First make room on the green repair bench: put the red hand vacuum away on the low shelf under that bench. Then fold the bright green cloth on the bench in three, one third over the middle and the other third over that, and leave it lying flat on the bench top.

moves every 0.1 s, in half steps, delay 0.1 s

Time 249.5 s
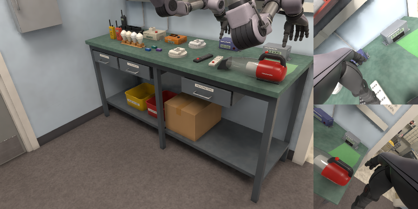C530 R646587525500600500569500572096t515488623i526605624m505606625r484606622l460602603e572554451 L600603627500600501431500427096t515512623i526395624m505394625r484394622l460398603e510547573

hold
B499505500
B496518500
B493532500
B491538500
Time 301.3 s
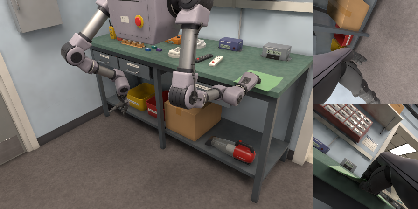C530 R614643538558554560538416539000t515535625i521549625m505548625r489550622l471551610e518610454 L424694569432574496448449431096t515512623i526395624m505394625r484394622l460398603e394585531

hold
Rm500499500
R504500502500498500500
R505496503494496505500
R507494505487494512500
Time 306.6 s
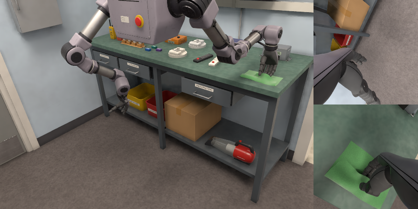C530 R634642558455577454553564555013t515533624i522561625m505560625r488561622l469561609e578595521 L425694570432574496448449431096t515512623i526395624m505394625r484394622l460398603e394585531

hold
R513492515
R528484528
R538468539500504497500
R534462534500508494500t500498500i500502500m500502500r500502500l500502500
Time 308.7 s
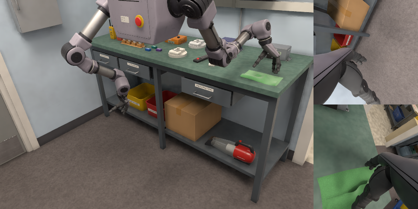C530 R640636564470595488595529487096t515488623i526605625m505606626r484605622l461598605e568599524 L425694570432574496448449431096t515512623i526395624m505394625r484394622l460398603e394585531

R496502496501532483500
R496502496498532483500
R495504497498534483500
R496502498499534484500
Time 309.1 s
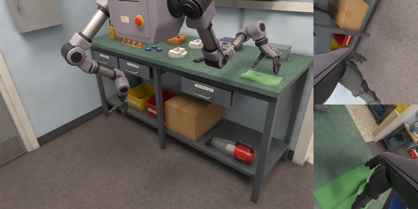C530 R640636563480598494592517465096t515488623i526604625m505606626r484607622l461599605e563601525 L425694570432574496448449431096t515512623i526395624m505394625r484394622l460398603e394585531

R497502497499532484500
R497502497498532483500
R496504498500532482500
R496506498501532483500
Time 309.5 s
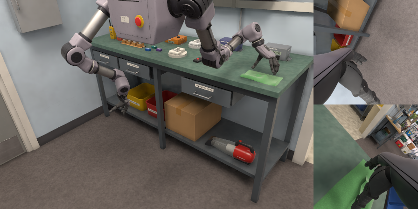C530 R639637563491600497582506444096t515488623i526604625m505606626r484607622l461599605e561601527 L425694570432574496448449431096t515512623i526395624m505394625r484394622l460398603e394585531

R495516497501528486500
R496524496499520490500
R496532496499512493500
R499534499
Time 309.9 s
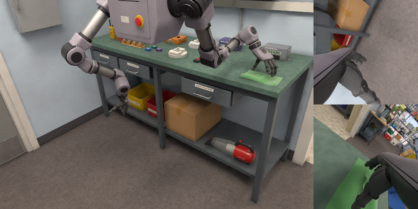C530 R639640562501600498570498429096t515488623i526604625m505606626r484607622l461599605e559601528 L425694570432574496448449431096t515512623i526395624m505394625r484394622l460398603e394585531

R499524499500500500500
hold
hold
R500502500
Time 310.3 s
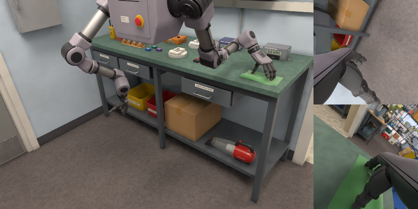C530 R638644562502600498569497427096t515488623i526604625m505606626r484607622l461599605e558601527 L425694570432574496448449431096t515512623i526395624m505394625r484394622l460398603e394585531

R500504500
R500508500
R500510500500492500500
R500512500500484500500
R497512500501470501500t501501501
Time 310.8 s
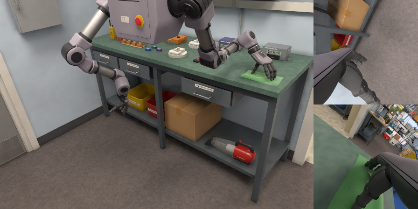C530 R639645562502600498571497430096t515487622i526604625m505607625r484607622l461599605e558601527 L425694570432574497448449431096t515512623i526395624m505394625r484394622l460398603e394585531

R496510498500456503500
R495510497499438501500t500502501
R495510497500428500500m500499500
R496510496500422500500
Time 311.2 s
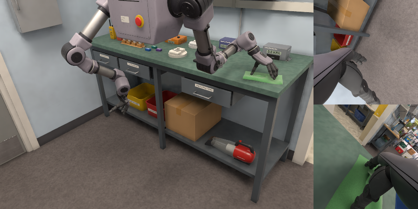C530 R639645562502600499590497457096t516486623i526604625m505607625r484607622l461600605e554605522 L425694570432574496448449431096t515512623i526395624m505394625r484394622l460398603e394585531

R496512496500422500500t498503500
R496510498500420500500t498503501
R495510497500422500500t497504501
R496510496500420500500m500499501
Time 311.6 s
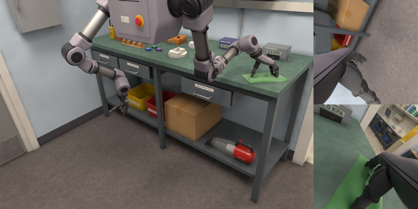C530 R639645562503600500599498511096t516487623i526604625m505607625r484607622l461600604e550611512 L425694570432574496448449431096t515512623i526395624m505394625r484394622l460398603e394585531

R496510496501422501500
R497510497501422501500
R496510498500422500500t498503501
R496510498500420500500t498503501m500498501
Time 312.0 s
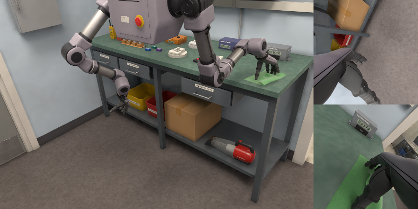C530 R639645562502600501579498561096t515488623i526604625m505607625r484607622l461600604e554613500 L425694570432574496448449431096t515512623i526395624m505394625r484394622l460398603e394585531

R496508498500422503500
R497508497500422503500
R497508497500422503500m500498501
R496508498500420503500
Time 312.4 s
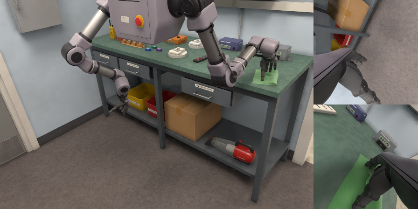C530 R639644562502600501536498593096t514489623i526604625m505607625r484607622l461600604e565610492 L425694570432574496448449431096t515512623i526395624m505394625r484394622l460398603e394585531

R496510498501420504500
R496508498500420503500t500501500
R497508497500422503500t500501500
R496508498498420504500
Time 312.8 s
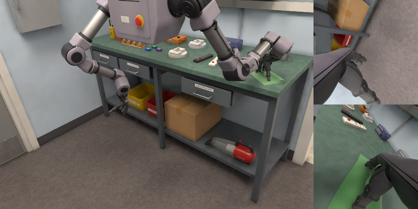C530 R639644562501600502482498598096t514489623i526604625m505607625r484607622l461600604e578604492 L425694570432574496448449431096t515512623i526395624m505394625r484394622l460398603e394585531

R496506498497422503500t500500501m500497501
R496506498499434501500
R496506498499444501500t501500500
R495506497499460501500t500500501
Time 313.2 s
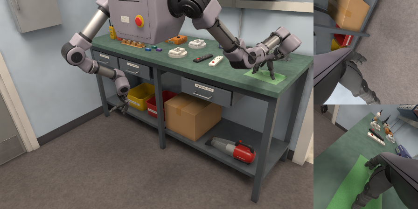C530 R639644562499600503437497578096t515489623i526604625m505606626r484607622l461600604e587595503 L425694570432574497448449431096t515512623i526395624m505394625r484394622l460398603e394585531

R496506498497472500500
R496508498497486500500t499500500m500499500
Rm500499500
hold
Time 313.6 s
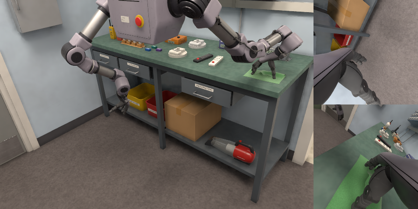C530 R639644562499600502426497567096t515488623i526604625m505605625r484607622l461600604e590590509 L425694570432574497448449431096t515512623i526395624m505394625r484394622l460398603e394585531

Rm500501500
R496506498499498501500t500499500
R495506497
R489506491
R484506485
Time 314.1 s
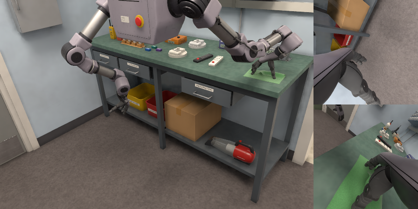C530 R639644562498600502425497566096t515488623i526604625m505606625r484607622l461601604e591590509 L425694570432574496448449431096t515512623i526395624m505394625r484394622l460398603e394585531

R477506475
R469506469
R461506460497502500500
R456506454m500500501
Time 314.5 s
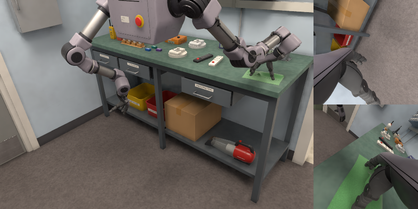C530 R635645558499600502425498566096t514487623i526604625m505606625r484607622l461601604e587595503 L425694570432574496448449431096t515512623i526395624m505394625r484394622l460398603e394585531

R453506451499502501500t501501501m500500501
R456506451t501501500
R458506457t501500500
R464506463
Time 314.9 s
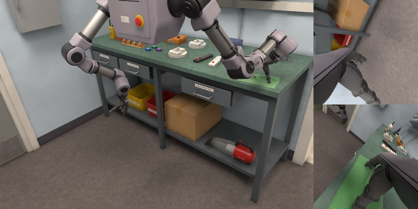C530 R626644549499600502426498568096t515488623i526604625m505608625r484607622l461601604e582602489 L425694570432574496448449431096t515512623i526395624m505394625r484394622l460398603e394585531

R472506472m500497500
R480506478499502501500
R488506487m500497500
R493506493m500497501
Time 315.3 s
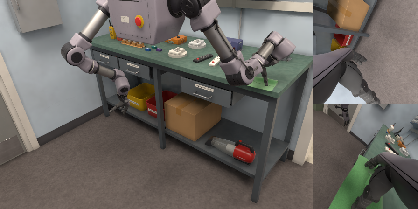C530 R621645543498600502427497568096t515487623i526604625m505607625r484607622l461601604e579604480 L425694570432574496448449431096t515512623i526395624m505394625r484394622l460398603e394585531

hold
hold
Rt501502500m500497501
hold
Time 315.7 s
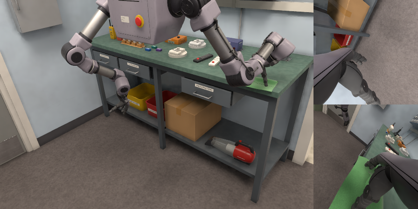C530 R621645543498600502427497568096t515487623i526604625m505607625r484607622l461601604e578604479 L425694570432574497448449431096t515512623i526395624m505394625r484394622l460398603e394585531

Rt502502501
Rt501502501
hold
Rt501502500m500497501
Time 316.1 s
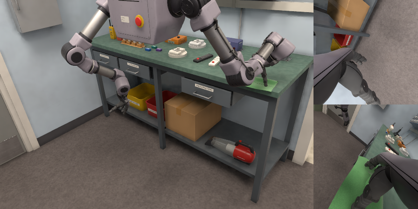C530 R621645543498600502427497568096t515488623i526604625m505607625r484607622l461601604e578604479 L425694570432574497448449431096t515512623i526395624m505394625r484394622l460398603e394585531

hold
Rt501503500
Rt501503501m500496501
Rt501503501
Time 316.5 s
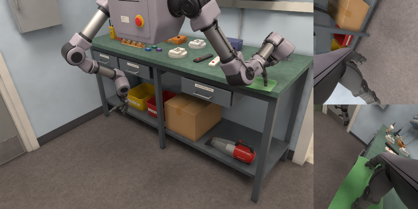C530 R621645543498600502427497568096t516489623i526604625m505607625r484607622l461601604e578604479 L425694570432574496448449431096t515512623i526395624m505394625r484394622l460398603e394585531

Rt501504501
hold
Rt500503500
Rt500502500
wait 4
Rt499501500m500496501
hold
hold
hold
R497506497499498499500
hold
hold
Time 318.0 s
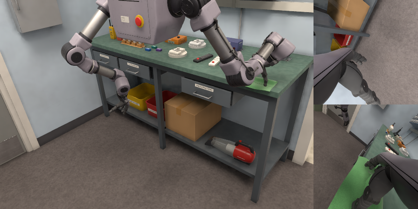C530 R621645543498600502427497568096t516491622i526604625m505606625r484607622l461601604e578604479 L425694570432574496448449431096t515512623i526395624m505394625r484394622l460398603e394585531

hold
hold
hold
hold
hold
hold
hold
hold
hold
hold
hold
hold
hold
hold
Rm500497501
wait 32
Rm500498501
hold
hold
Rm500498500
hold
hold
Rt500501501
hold
Rm500498501
hold
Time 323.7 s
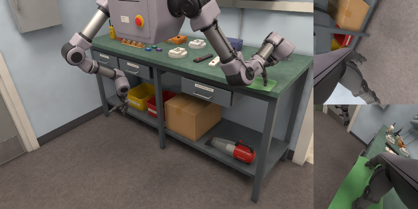C530 R621645543499600502427498568096t515491623i526604625m505606625r484607622l461601604e578604479 L425694570432574497448449431096t515512623i526395624m505394625r484394622l460398603e394585531

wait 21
Rm500499501
hold
hold
hold
hold
hold
hold
hold
hold
hold
hold
hold
hold
Rm500498500
hold
hold
hold
hold
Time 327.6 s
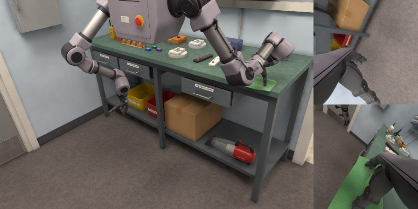C530 R621644543499600502427498568096t516492623i526604625m505606625r484607622l461601604e578604479 L425694570432574497448449431096t515512623i526395624m505394625r484394622l460398603e394585531

hold
hold
hold
hold
hold
Rm500498501
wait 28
R495478497
R492458494499502501500t499507502i500498500r500498500l500498501
R493458493501510501500t499509502i499495501m500496500r500495500l501496502
R495476491503518500500t500511500i499492500m500493499r501492500l501493503
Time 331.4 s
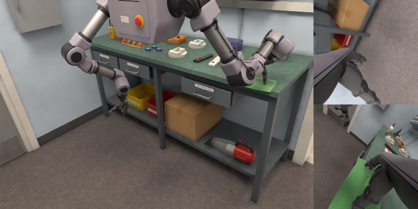C530 R620640542499600502427498568096t515493624i526603625m505605626r484606622l461600604e579603477 L424694570432574496448449431096t515512623i526395624m505394625r484394622l460398603e394585531

R493488493506526500500t500509499i499493499m500490499r501490500l502493503
R493494493508532500500t500507499m500489499r501489500l502493503
R495496494510534499500t500508500i500495499m500489500r501489500l501493501
R495496494508536500500t500508500i499493499m500489500r501489500l502492500
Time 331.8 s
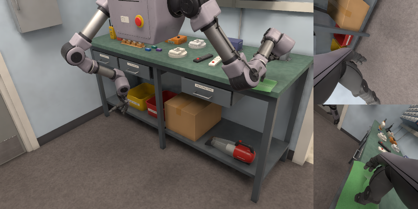C530 R619637541499600505440495580072t515506624i525592626m505594625r485594622l463589609e579602466 L424694570432574496448449431096t515512623i526395624m505394625r484394622l460398603e394585531

R495498494508534500500t500507500i499490500m500489500r501490500l502491500
R495498494508534500500i499489500m500489500r501489500l501496500
R495498494510534499500t500503500i499494500m500495500r500495500l501495500
R493498493511534501500t500503500i500495500m500496500r500495500
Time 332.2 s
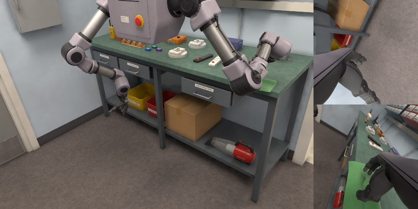C530 R618636540501599511462490592052t515514624i524582625m505580625r486581622l465579609e576599454 L425694570432574496448449431096t515512623i526395624m505394625r484394622l460398603e394585531

R493500493508534500500t500503500i500496500m500497500
R493500493508534500500t500499500i500499500m500500501
R493500495510534499500t500501500i500499500m500500501
R492500494510534499500t500502500i500499500m500499500
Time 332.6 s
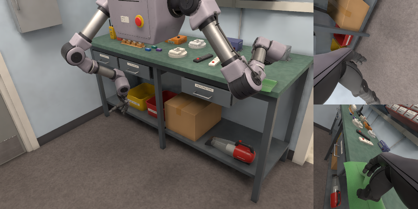C530 R616636539504599516486484598045t515517624i523576625m505576625r487576622l466576609e571597443 L425694570432574496448449431096t515512623i526395624m505394625r484394622l460398603e394585531

R492500494508536500500t500501500i500499500m500499499
R492498494508534500500t500501500
R493500495508534500500t500501500i500499500
R495500494507534499500
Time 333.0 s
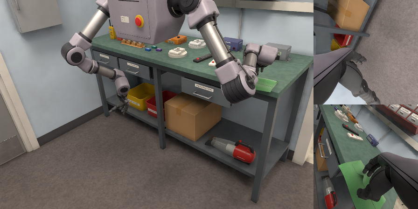C530 R615635537509597521510478597043t515517624i523576625m505576625r487576622l466576609e563597438 L425694570432574496448449431096t515512623i526395624m505394625r484394622l460398603e394585531

R493500495507536499500
R492500494507534499500
R492502494508534500500
R495502494508534500500
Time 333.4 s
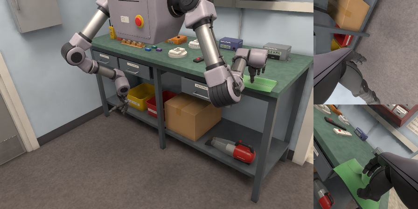C530 R614635536514596524534473590042t515518624i523575625m505576625r487576622l466576609e551602439 L424694570432574496448449431096t515512623i526395624m505394625r484394622l460398603e394585531

R495502494507534499500
R493502495509534498500
R492504494512528495500
R489506491516520491500
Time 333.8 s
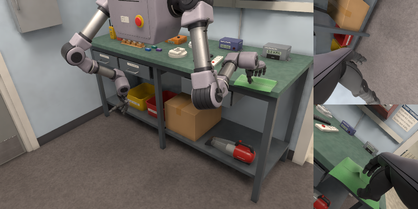C530 R613635535520595526555467577042t515518624i523575625m505576625r487576622l466576609e536607444 L425694570432574497448449431096t515512623i526395624m505394625r484394622l460398603e394585531

R488510484522506486500
R487514482525496483500
R487516482526492482500
R487518485527490479500
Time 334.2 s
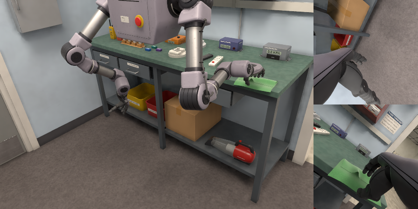C530 R611637533530588537556452567042t515518624i523575625m505576625r487576622l466576609e526605441 L424694570432574496448449431096t515512623i526395624m505394625r484394622l460398603e394585531

R488520487530492476500
R491522487530496476500
R492530488528500477500
R492540491525504477500
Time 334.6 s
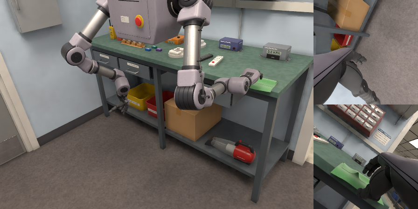C530 R609641530543570557542429556042t515518624i523575625m505576625r487576622l466576609e521603439 L425694569432574496448449431096t515512623i526395624m505394625r484394622l460398603e394585531

R500544500522508480500
R508544512519508485500
R520530525512506492500
R527512533503504497500
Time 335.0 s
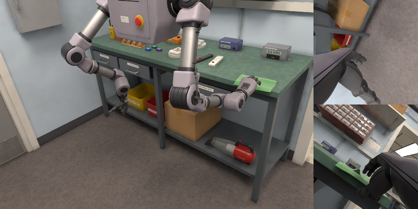C530 R609648531553556564535417544042t515518624i523575625m505576625r487576622l466576609e519607446 L424694570432574497448449431096t515512623i526395624m505394625r484394622l460398603e394585531

R529502533500504500500
R527502530
R516500518
R507498507500502500500
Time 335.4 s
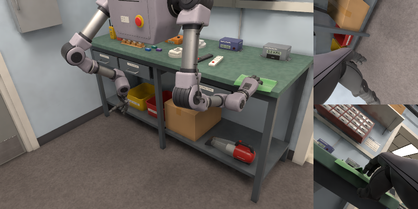C530 R615650537555554564535416541042t515518624i523575625m505576625r487576622l466576609e522611454 L425694570432574497448449431096t515512623i526395624m505394625r484394622l460398603e394585531

hold
hold
R500492500t500501500i500499500m500499500r500498500l500498500
R500484500t500504500i500496500m500496500r501494500l501495500
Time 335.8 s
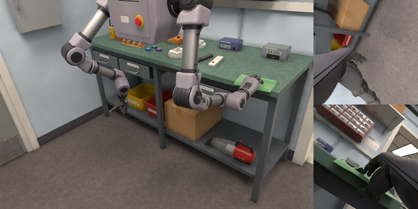C530 R615650538556554563535416541042t515518624i523575625m505576625r487576622l466576609e522611455 L424694570432574496448449431096t515512623i526395624m505394625r484394622l460398603e394585531

R499480499501500501500i500496500l501495500
R499480499t500504500i500496500m500496500r501494500l501495500
R499480499t500504500i500496500m500496500r501494500l501495500
R499482499t500504500i500496500m500496500r501494500l501495500
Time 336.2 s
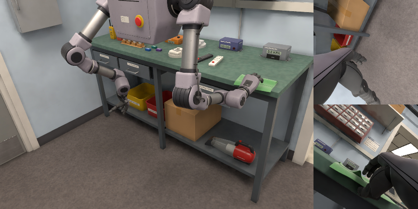C530 R615646538555554563536416541035t515522624i523571625m505572625r487570622l467571609e521610454 L424694570432574496448449431096t515512623i526395624m505394625r484394622l460398603e394585531

R499488499t500504500i500496500m500496500r501494499l501495500
Rt500504500i500496500m500496500r501494499l501495500
Rt500504500i500496500m500496501r501494500l501495500
Rt500504500i500496500m500496501l501495500
